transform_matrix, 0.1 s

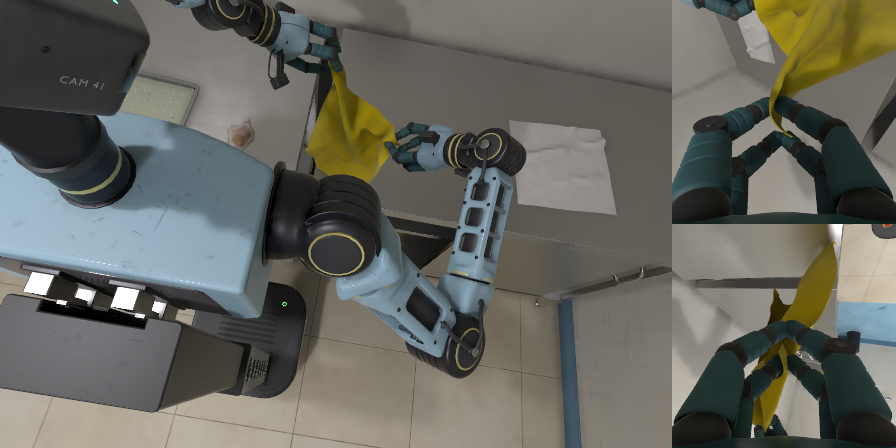R 364 -343 1156, 38 60 -70, -93 28 -26, 0, tips 18 -3 132, 19 7 134, -19 8 132, -19 -4 132. L 445 -180 1271, 31 -74 -60, 15 66 -73, 0, tips 20 -2 130, 19 -14 130, -19 -7 131, -19 3 131. Camera -83 -220 1822, 36 -3 -93, 16 -98 9
right matrix: -0.043 -0.926 0.376 0.364 -0.747 0.280 0.603 -0.343 -0.664 -0.255 -0.703 1.156; gripper: 0.000; thumb: 0.018 -0.003 0.132; index: 0.019 0.007 0.134; middle: -0.019 0.008 0.132; ring: -0.019 -0.004 0.132
left matrix: -0.940 0.149 0.307 0.445 -0.135 0.663 -0.736 -0.180 -0.313 -0.733 -0.603 1.271; gripper: 0.000; thumb: 0.020 -0.002 0.130; index: 0.019 -0.014 0.130; middle: -0.019 -0.007 0.131; ring: -0.019 0.003 0.131

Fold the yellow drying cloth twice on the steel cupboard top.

right matrix: -0.051 -0.907 0.418 0.372 -0.833 0.270 0.483 -0.377 -0.551 -0.324 -0.769 1.170; thumb: 0.018 0.020 0.118; index: 0.019 -0.028 0.110; middle: -0.019 -0.024 0.111; ring: -0.019 0.029 0.110
left matrix: -0.933 -0.143 0.330 0.442 -0.352 0.558 -0.751 -0.183 -0.077 -0.817 -0.571 1.252; thumb: 0.019 -0.019 0.118; index: 0.019 0.015 0.114; middle: -0.019 0.023 0.111; ring: -0.019 -0.026 0.110
